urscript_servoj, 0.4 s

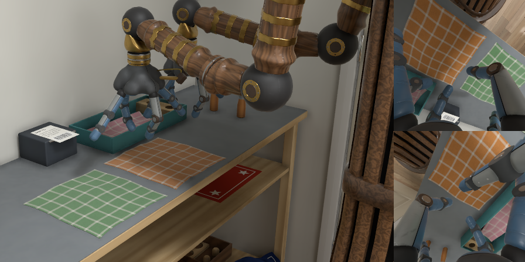R joints -39 13 14 90 -3 -104 29, 564 9 125, -2 0 -100, 100 -8 -2, 54, tips 0 -36 179, 146 0 157, 0 37 178, -143 0 160. L joints -31 2 29 103 -1 -106 -3, 541 215 124, -2 0 -100, -99 10 2, 54, tips 0 37 178, 146 0 157, 0 -37 179, -144 0 160. Torso joints 609. Base. Camera -531 1216 700, 61 -70 -37, -75 -67 3
servoj([-0.6797, 0.2189, 0.2478, 1.5794, -0.0480, -1.8079, 0.5049]) # right
rq_move(185) # right
set_thumb([0.000, -0.036, 0.179]) # right
set_index([0.146, 0.000, 0.157]) # right
set_middle([0.000, 0.037, 0.178]) # right
set_ring([-0.143, 0.000, 0.160]) # right
servoj([-0.5497, 0.0344, 0.5036, 1.8027, -0.0205, -1.8508, -0.0610]) # left
rq_move(184) # left
set_thumb([0.000, 0.037, 0.178]) # left
set_index([0.146, 0.000, 0.157]) # left
set_middle([0.000, -0.037, 0.179]) # left
set_ring([-0.144, 0.000, 0.160]) # left
set_torso([0.609])
set_base([0.000, 0.000, 0.0000])

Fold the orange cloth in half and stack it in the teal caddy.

servoj([-0.6841, 0.2119, 0.2455, 1.5854, -0.0384, -1.8195, 0.5082]) # right
set_index([0.146, 0.000, 0.158]) # right
set_middle([0.000, 0.037, 0.179]) # right
set_ring([-0.146, 0.000, 0.157]) # right
servoj([-0.5480, 0.0252, 0.5020, 1.8102, -0.0166, -1.8658, -0.0639]) # left
set_middle([0.000, -0.038, 0.179]) # left
set_ring([-0.146, 0.000, 0.158]) # left
set_base([0.000, 0.000, 0.0004])
